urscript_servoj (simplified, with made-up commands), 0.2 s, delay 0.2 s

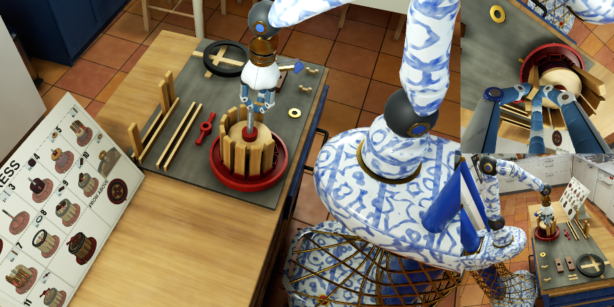R joints -25 5 -24 123 5 52 -93, 405 23 169, 0 3 -100, -2 100 3, 4, tips 0 -20 146, 5 2 146, -5 2 146. Torso joints 595. Base. Camera 205 748 938, 22 -58 -79, -94 -35 0
servoj([-0.4411, 0.0910, -0.4171, 2.1398, 0.0888, 0.9147, -1.6174])
rq_move(247)
set_thumb([0.000, -0.020, 0.146])
set_index([0.005, 0.002, 0.146])
set_middle([-0.005, 0.002, 0.146])
set_torso([0.595])
set_base([0.000, 0.000, 0.0000])

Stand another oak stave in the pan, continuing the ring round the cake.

servoj([-0.4371, 0.1045, -0.4152, 2.1541, 0.0979, 0.8867, -1.6260])
rq_move(212)
set_thumb([0.000, 0.003, 0.133])
set_index([-0.024, -0.013, 0.120])
set_middle([0.025, -0.014, 0.119])
